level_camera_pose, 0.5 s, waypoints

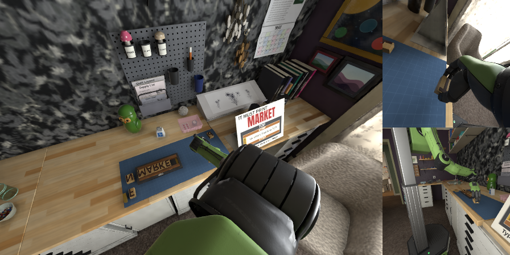R 133 797 419, 0 100 0, 99 0 11, 45, tips 15 16 124, 24 76 125, 6 76 125, -10 43 56. Base. Head -48 50. Camera 1614, 0 77 64, 100 0 0
R533699355500600500599500511045t500500500i500500500m500500500r500500500 B500500500 E500500

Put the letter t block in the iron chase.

R533699355500600500599500511030t501513498i499492499m500493498 B500500609
